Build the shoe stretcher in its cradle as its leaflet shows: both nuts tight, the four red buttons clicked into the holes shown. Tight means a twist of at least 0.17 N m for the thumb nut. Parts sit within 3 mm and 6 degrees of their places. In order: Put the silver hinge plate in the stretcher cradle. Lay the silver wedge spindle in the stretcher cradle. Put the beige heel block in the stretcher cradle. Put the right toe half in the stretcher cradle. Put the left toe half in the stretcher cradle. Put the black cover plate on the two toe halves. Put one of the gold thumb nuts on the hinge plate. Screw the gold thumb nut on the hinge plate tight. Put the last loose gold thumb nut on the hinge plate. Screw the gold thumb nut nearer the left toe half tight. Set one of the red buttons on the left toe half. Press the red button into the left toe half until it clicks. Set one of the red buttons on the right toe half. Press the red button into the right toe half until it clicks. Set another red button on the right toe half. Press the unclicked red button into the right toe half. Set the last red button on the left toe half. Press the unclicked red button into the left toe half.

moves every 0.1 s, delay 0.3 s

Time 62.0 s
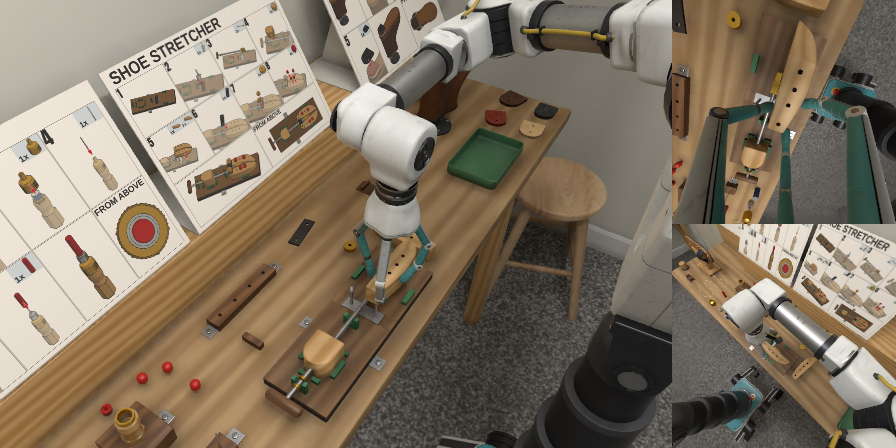C544 R522682408498600504572504431047t500477701i529518699m474519700e569602480

R501502498t500507496i496496499m499494497
R500503498t500509495i495494498m498492496
Rt500513495i494491498m499490497
R500501499t500517495i494488497m500490498
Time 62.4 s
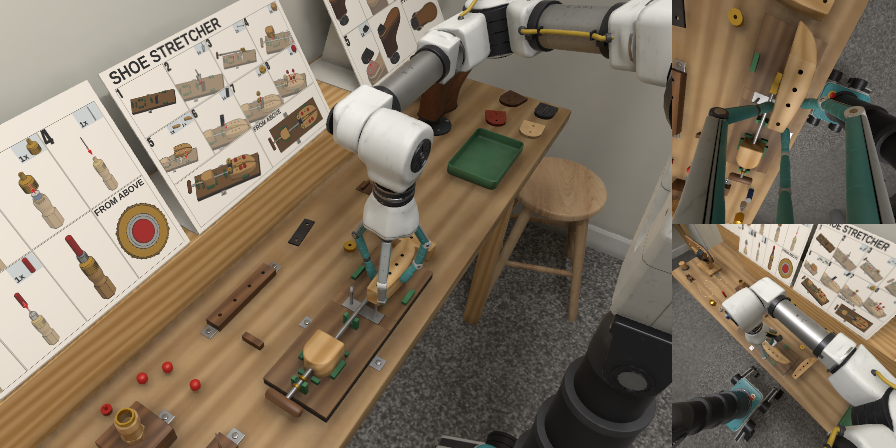C544 R522682407500600505575503434047t500477701i529518700m473518701e568602479

Rt500519496i495485497m502489501
hold
hold
hold
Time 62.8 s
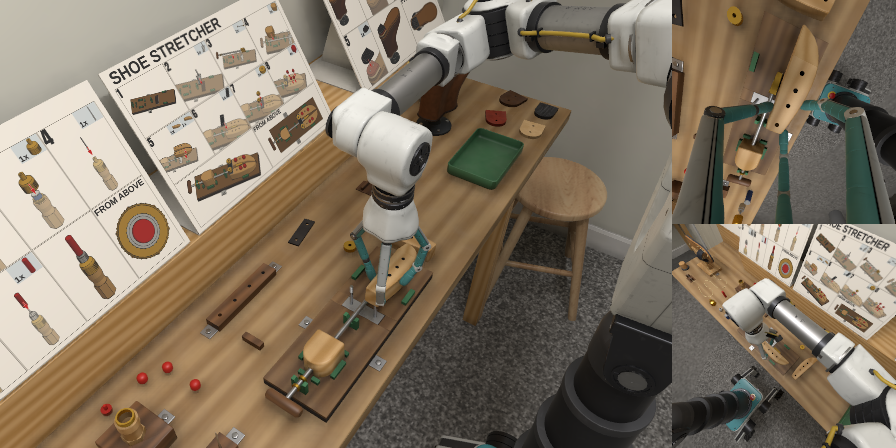C544 R522683407501600505575503434047t500476699i526519700m471516698e568602479

R501501498501499501500
R501503497502498501500
R502505497503498501500
R502505496503498501500
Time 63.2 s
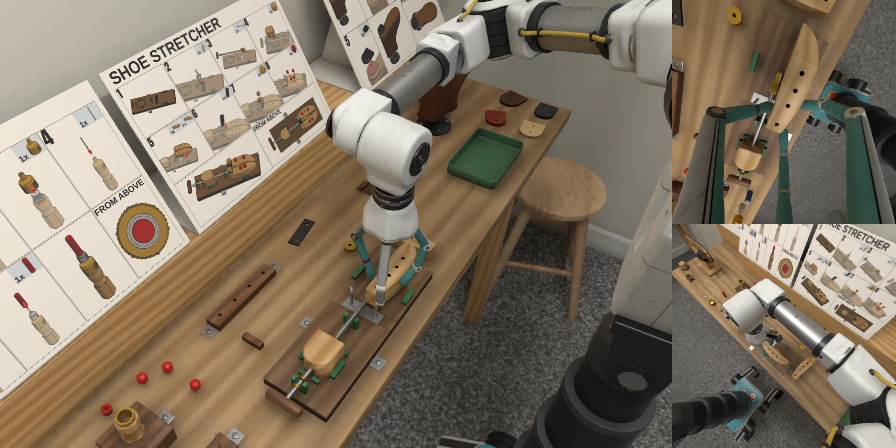C544 R522683407501600505575503434046t500476700i526518699m472516700e568602479

R502505497
R502504497
R502504498
R501504498
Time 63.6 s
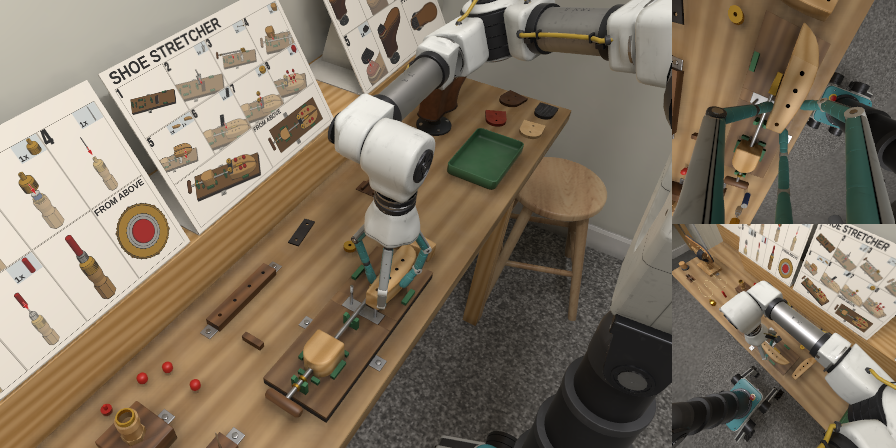C544 R523684407499600507576505436046t500476700i526518699m471516700e567603478

Rt500506499i501496500m502500500
R501501499t500510498i501494500m504500499
Rt500514497i502492500m505500499
R501499499t500518497i500489500m505498499
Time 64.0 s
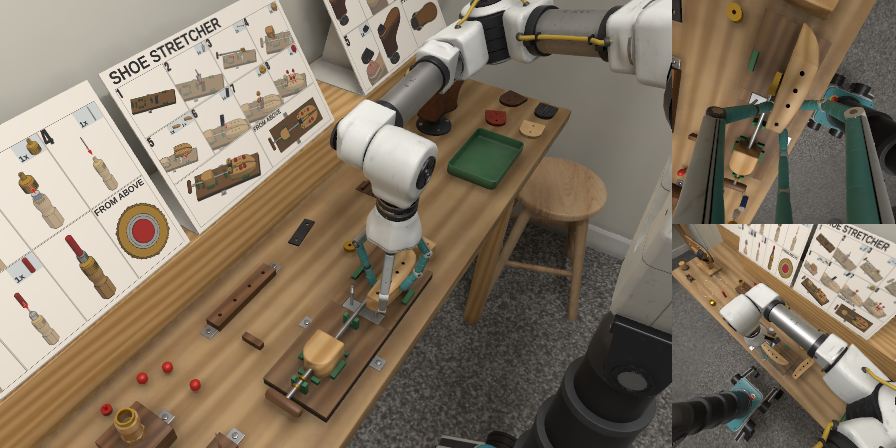C544 R523686407499600508577506436046t500476700i526518699m471515700e567604477

Rt500519496i498487499m503494500
Rt500520495i495485497m501489499
hold
hold
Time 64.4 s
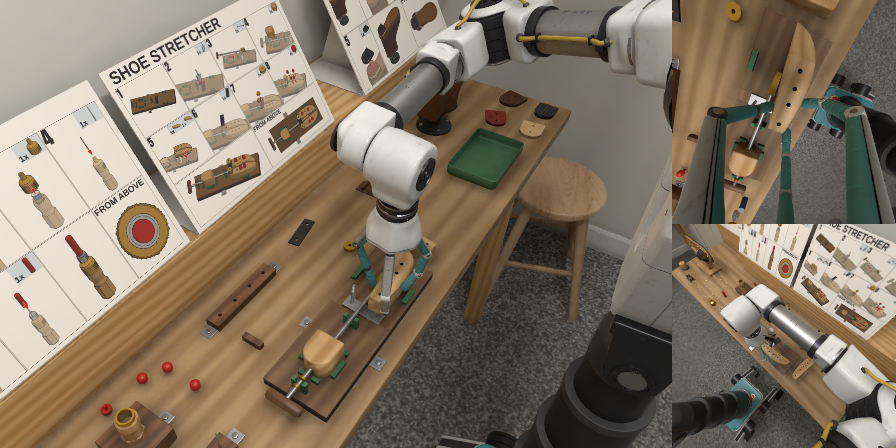C544 R523687407499600508577506436047t500478700i530518701m475520699e567604477

R500500499501501499500
R500500499501502498500
R499501499501503496500
R499502499501504496500
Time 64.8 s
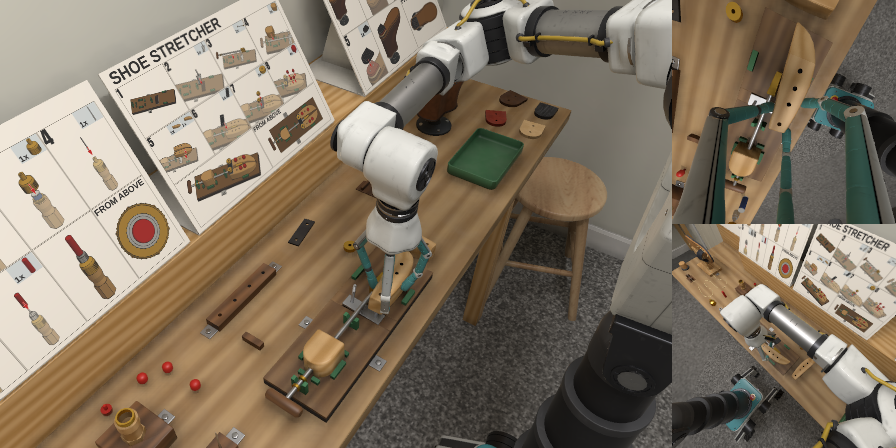C544 R523687407499600508577506436046t500478701i530518701m475520700e567604477

R498503499501505495500
R498504499500505496500t500503498i496497499m498495500
R498505499500504496500t500505497i494495498m496491500
R498507500500503497500t500508496i492493497m495488500
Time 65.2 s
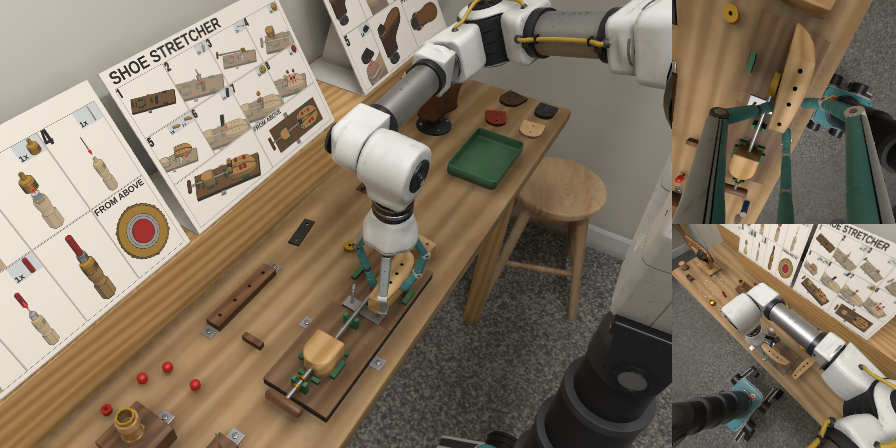C544 R523687407502600509575504434046t500478701i530518700m475520699e566604476

R499509500t500513495i492490496m496488499
R499511500500501498500t500517494i494487496m499489499
R499512500t500521495i496484497m502489499
R499510499
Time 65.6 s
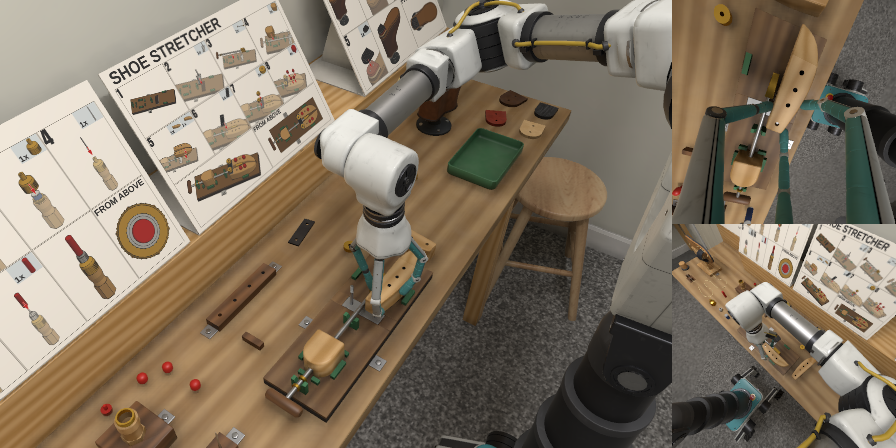C544 R522689407507599508572501430047t500475700i526519700m471516700e565606475

R499506499500500500500
Rt500505500i502495501m503500499
Rt500508500i503492502m505500499
Rt500511499i504489502m507499498
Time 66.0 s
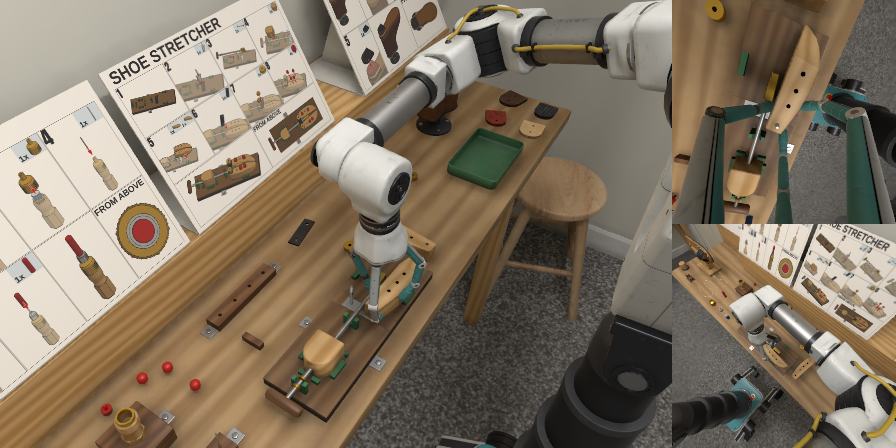C544 R522693407509599508571499430046t500477700i526519699m471516700e565608474

Rt500515498i502485502m506496499
Rt500517496i500481499m505493499
Rt500504498i506488500m497500500
Rt500497497i508491498m491503499
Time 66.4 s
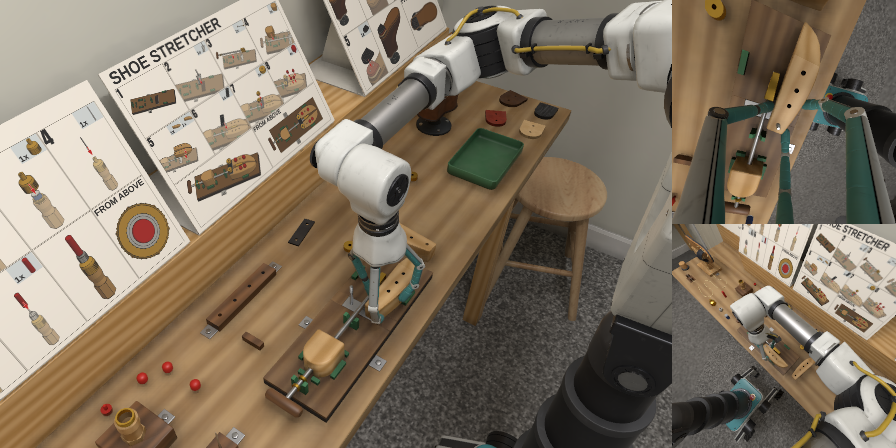C544 R522694407509599508571499430047t500477701i528520700m473518699e565608474

Rt500493497i510496498m486505499
Rt500490498i506504497m485506499
Rt500486501i501511498m497502501
Rt500485504i495514499m505499501
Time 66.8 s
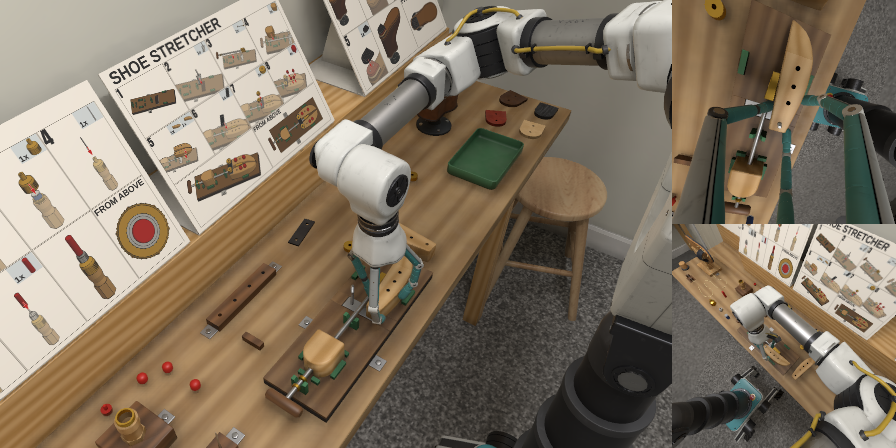C544 R522694407509599508571499430052t500476700i535514702m472520699e565608474

R500500499t500497504i494505501m507497501
Rt500508501i497497501m503497500
Rt500512498i499494500
Rt500513497i500496500
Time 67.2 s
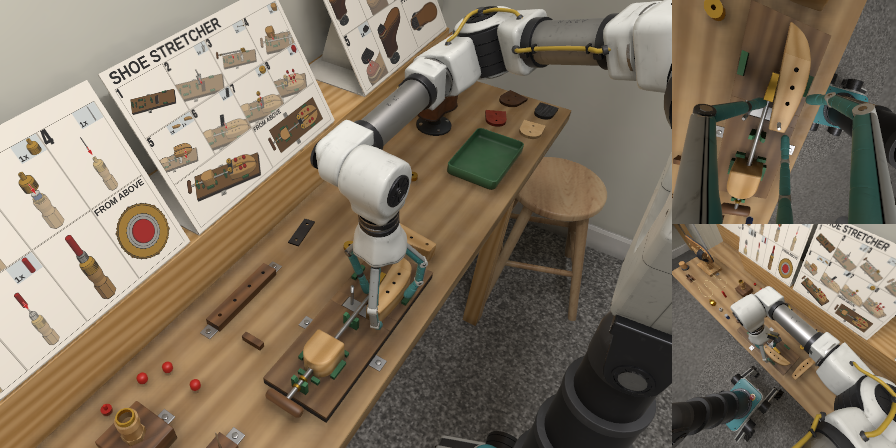C544 R522694407509599508571499430072t500463699i539522699m461525699e565608474

Rt500517495m500499500
Rt500517495
Rt500516496
Rt500508500
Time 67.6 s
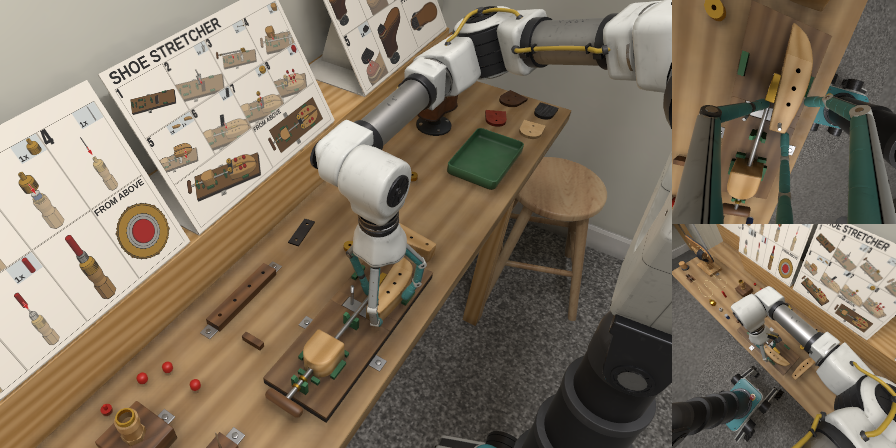C544 R522694407509599508571499430061t500470700i535521700m466521699e565608474

Rt500501503
R502495497t500496504i499497500
R501487496t500489504
R499480496t500486502i499499499e497488503
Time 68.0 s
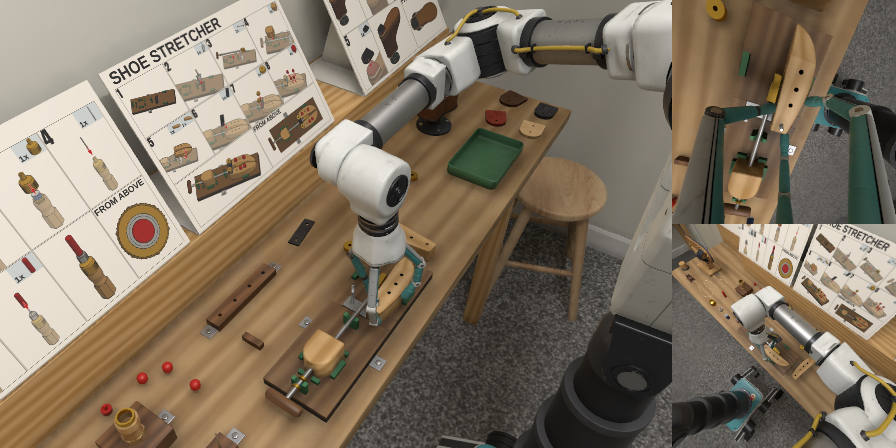C544 R522694408508599508571500430054t500480698i535521700m466521699e565608474

R498475496t500490500i500501500
R498478497t500501498m499500500
R499485498t500507497i501501500
Rt500507498
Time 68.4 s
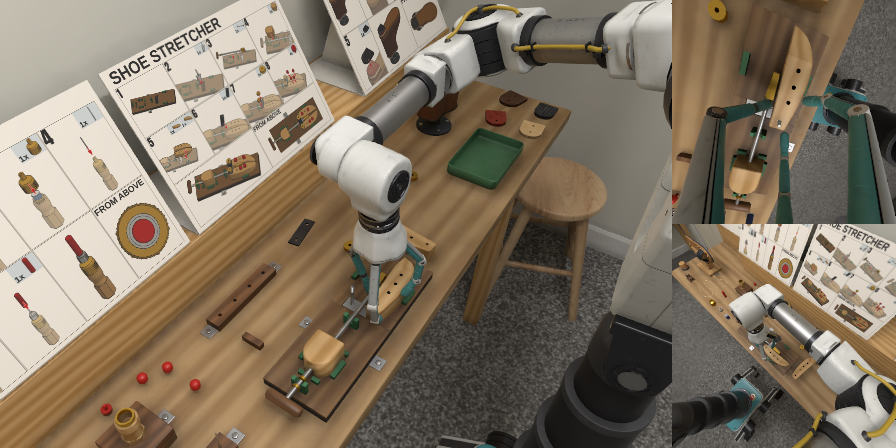C544 R522692407509599508571499430059t500472702i534519700m466521699e564607474

Rt500504499
hold
hold
R499490498500503501500t500491500i497498500m503498500
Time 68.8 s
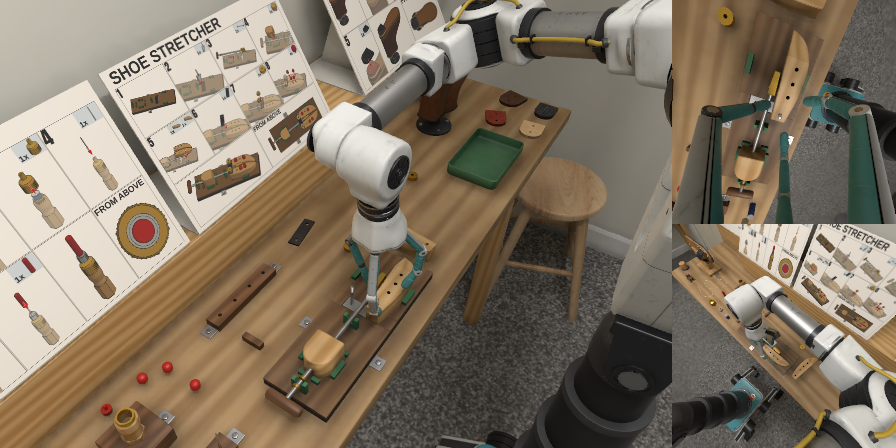C544 R521686406509599508571499430060t500470700i535520700m466521699e563604474

R500481499500509501500t500486500i501501500m499500500
R505478510500522503500
R513483525500535505500t500494500
R523495543501546506500
R530506554500551506500
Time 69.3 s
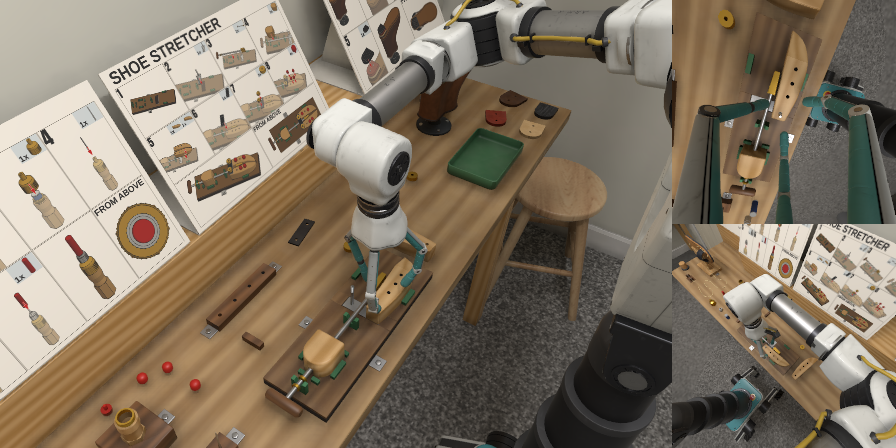C544 R521683406508599507569500428063t500465700i533519700m467520699e563603475

R533514560500553505500
R533517561499553505500
R533516560499551504500e580493523
R532516557499547504500e576490517
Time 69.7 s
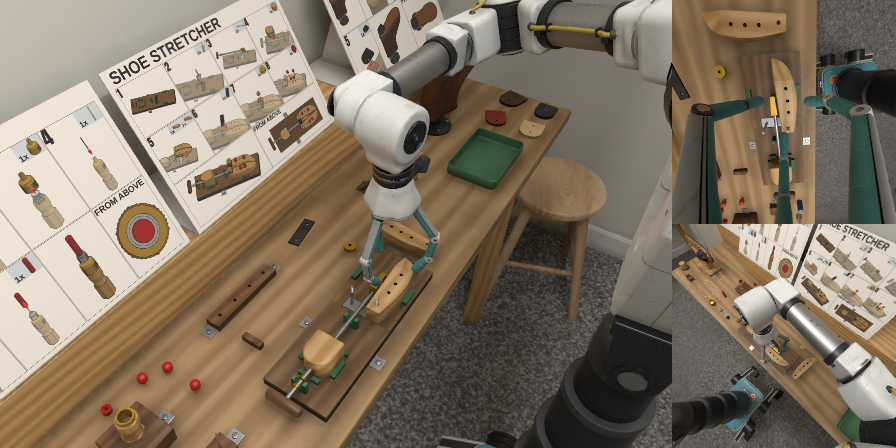C544 R527680418505600505529503404069t500459700i535521699m465520699e578602484

R525516543499535503500e557491510
R516517526499523502500
R507512510
R502506503
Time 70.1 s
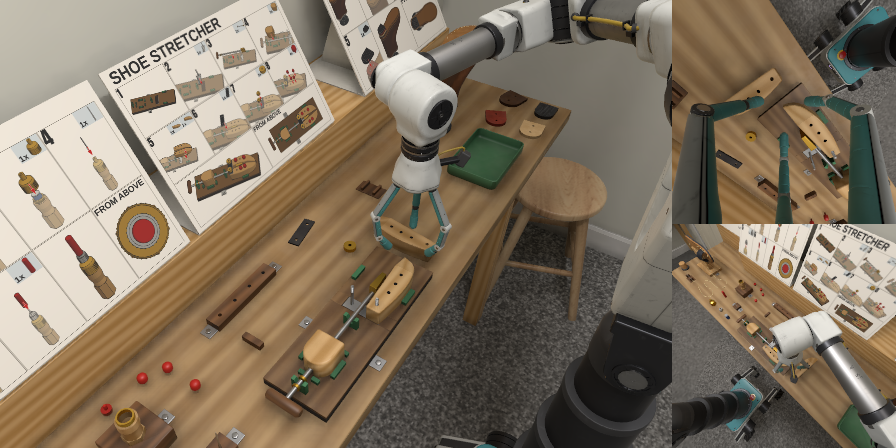C544 R537686438501600501471501404069t500459700i535521699m465520699e604601493

hold
hold
hold
R502507498
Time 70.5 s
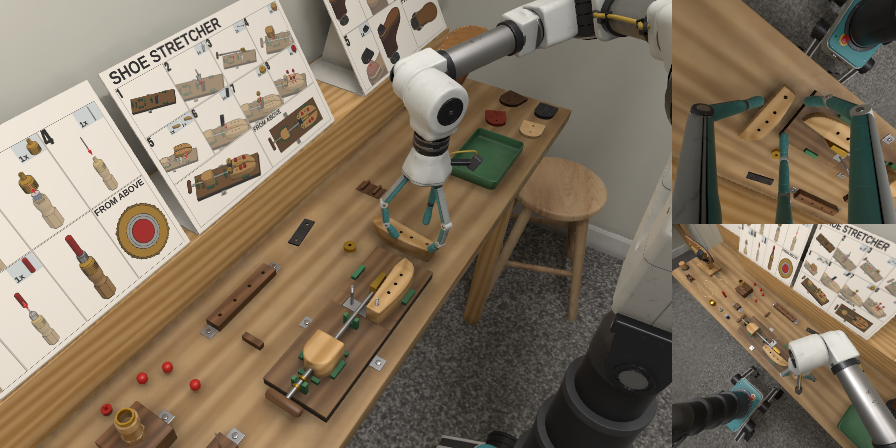C544 R541691445500600500452499412069t500459700i535521699m465520699e613600494

R503515498
R503521498
R501520499
R501514499
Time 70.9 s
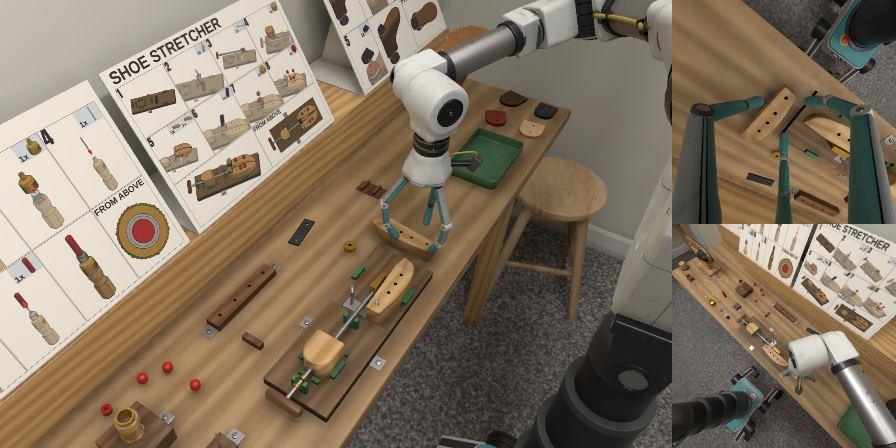C544 R541691445500600500452500412069t500459700i535521699m465520699e613601494

hold
R500501499
hold
hold
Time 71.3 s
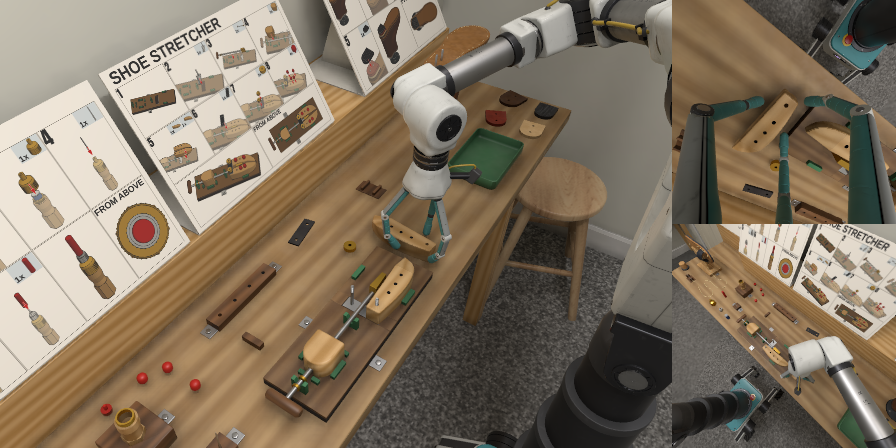C544 R542699445500600500452500412069t500459700i535521699m465520699e613603493

Rt500515500i492495500m508495500
hold
Rt500515500
Rt500511499i497498500
Rt500515499i497497500m502499501
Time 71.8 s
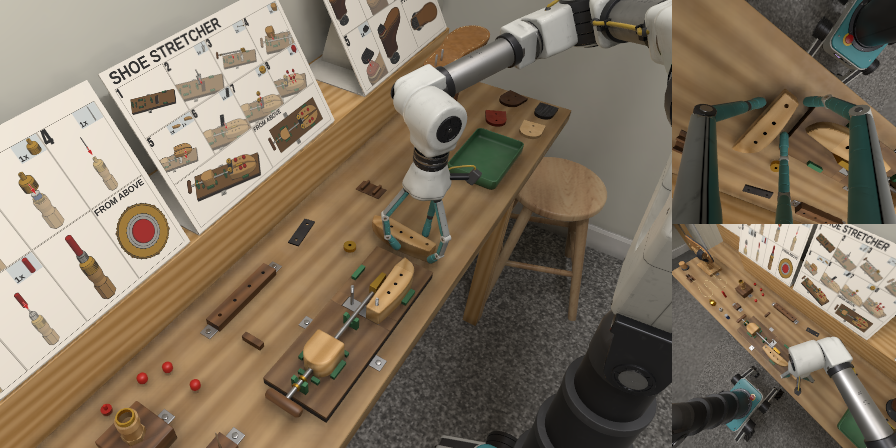C544 R542699445500600500452500412058t500467700i532519700m468518699e613603493

Rt500516498i496495500m503498501
Rt500517497i495492499m504495500
Rt500519495i493487498m505491499
Rt500520494i492483497m506487498
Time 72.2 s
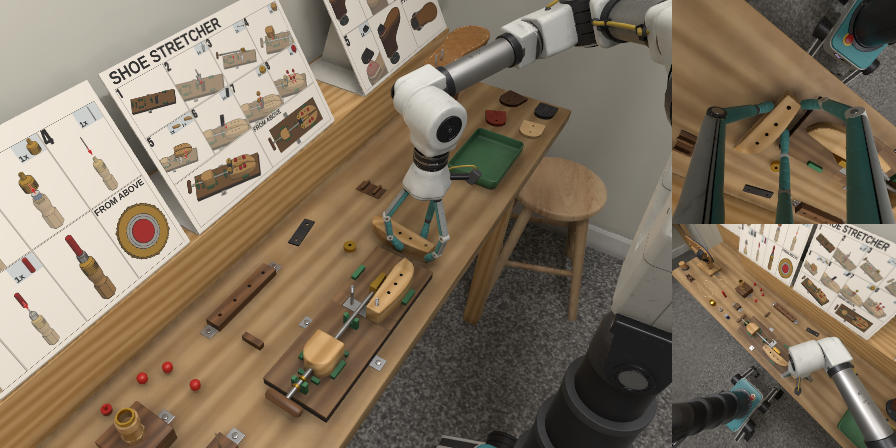C544 R542699445500600500452500412048t500477701i528519700m472519700e613603493

Rt500518494i491480496m506484497
hold
hold
hold
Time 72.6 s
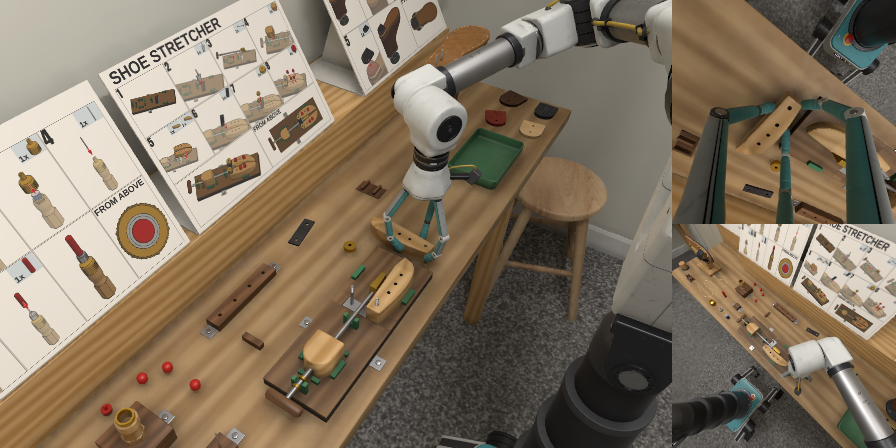C544 R542699445500600500452500412047t500478701i528519700m472519700e613603493

R500492500500496500500
R500485500500489500500
R499479500500475500500
R500477499501460500500
R500477499501450499500
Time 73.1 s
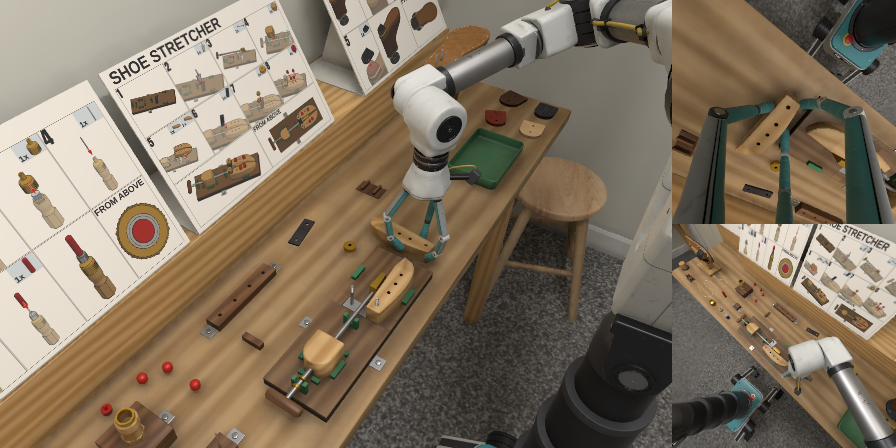C544 R542698445500600500453500412046t500476701i528517700m473517700e613603493

R500477498501445500500e500482505
R499479497500443500500
R498480495500442500500
R495483494500442499500
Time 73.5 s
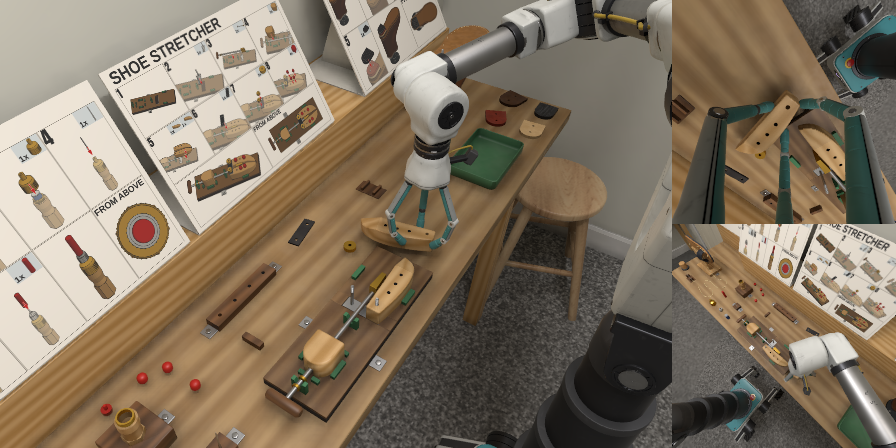C544 R541692446500600500489500401046t500476701i528516700m473517700e613600494

R493485492500443499500
R490488490500443500500
R488490487500443500500
R487492485500442500500e482493500
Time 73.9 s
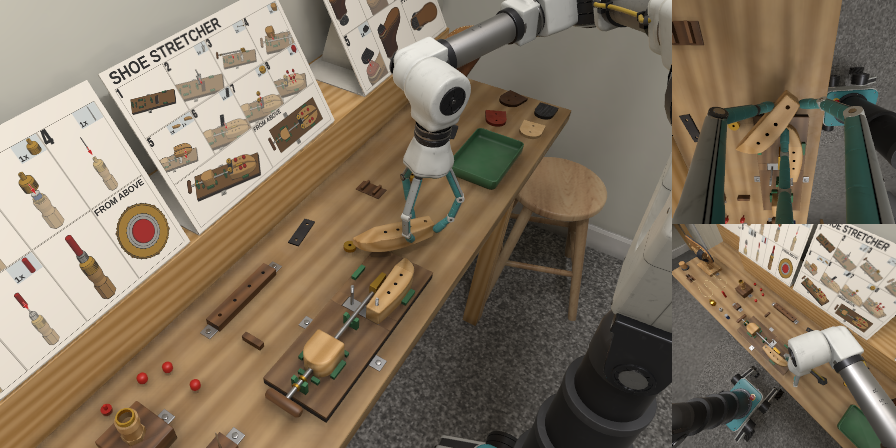C544 R541686445500600500545500411046t500476701i528516700m473517700e611595495

R485494484500442500500
R485494485500442500500
R485494485500443500500
R486494484500443500500
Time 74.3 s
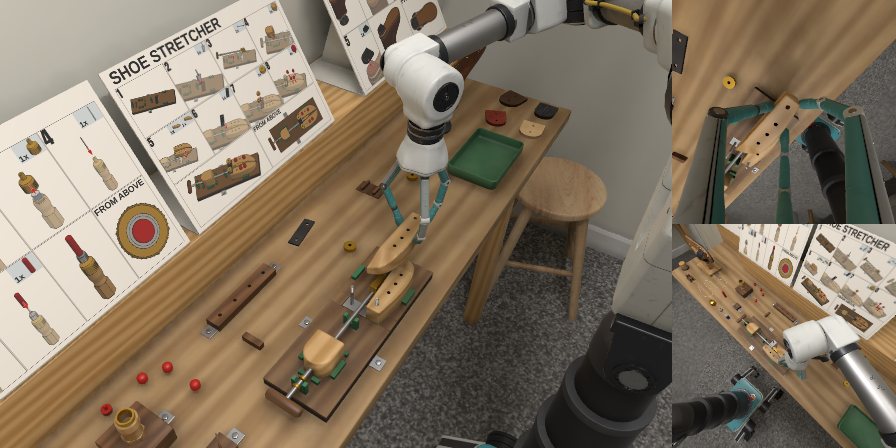C544 R537682442500600500594500465046t500476701i527516700m473517700e605594495

R486494484500443500500
R485495483499442500500e480495496
R485495484499442500500e480493496
R484495484500443500500e479492496
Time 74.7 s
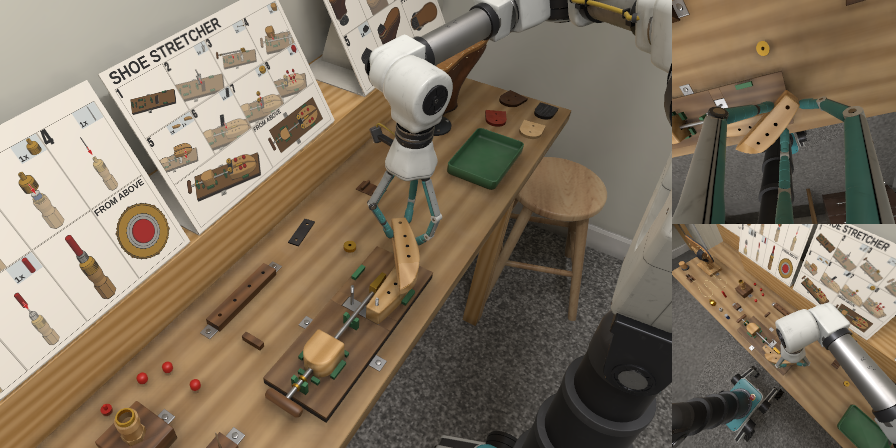C544 R532681437500600501595499530046t500476701i527516700m473517700e597592494

R485495484500443501500e479493494
R485494484500443500500
R485494485500442500500
R485494485500442500500
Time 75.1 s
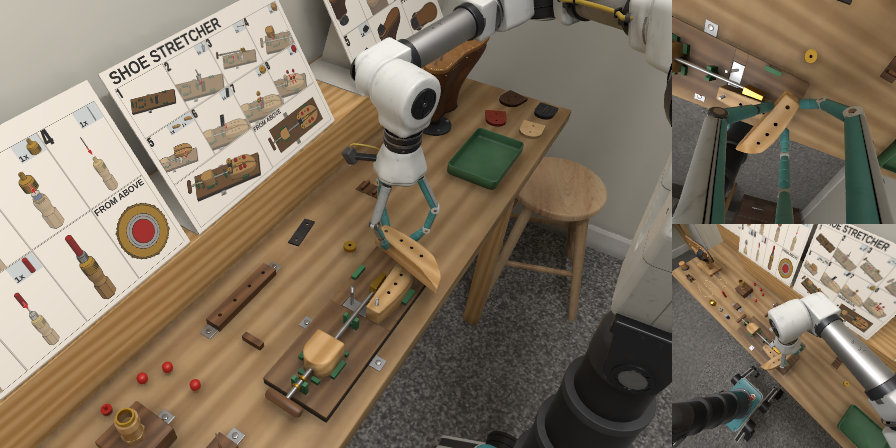C544 R527680432500600500563499578046t500476701i527516700m473517700e589591492

R485494484500442500500
R485494484500443500500
R485493484500443500500
R486495485500444500500
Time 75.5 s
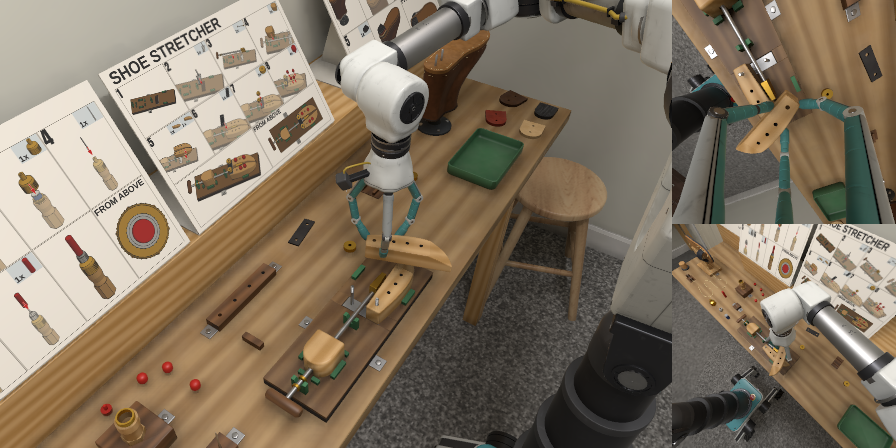C544 R522678427500600501493499600046t500476701i527516700m473517700e582589489

R487497486500446500500e483494492
R490502489500458500500e486495493
R493506491500472500500e491500495
R497506494500486500500e496503497
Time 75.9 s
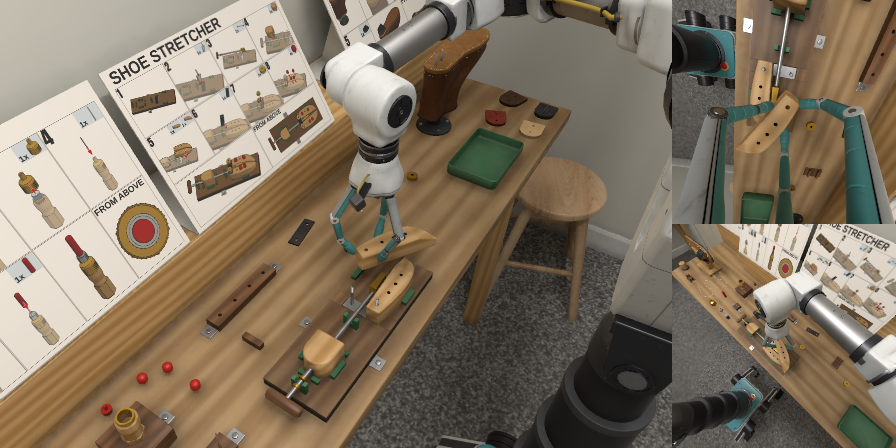C544 R516676422500600500433499575046t500476701i527516700m473517700e575587486

Re499502499
hold
hold
hold
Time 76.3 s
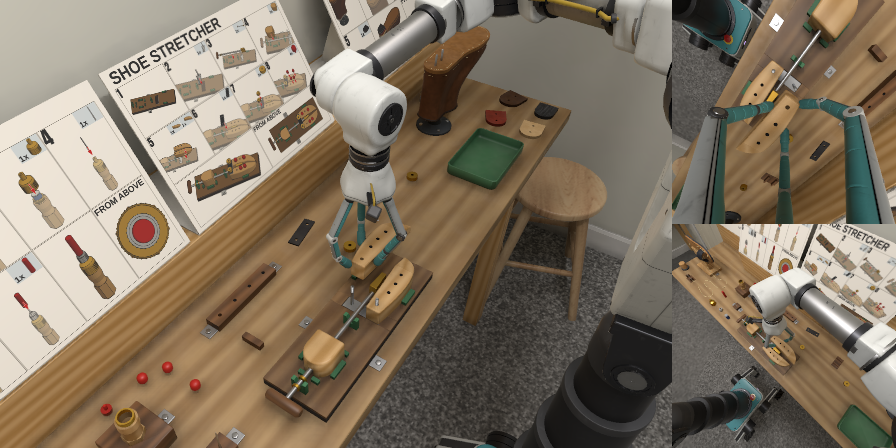C544 R514678419500600500410500543046t500476701i527516700m473517700e570586484

R497501496500501498500
R493502493501501497500
R489504489501502495500
R488505489501502495500
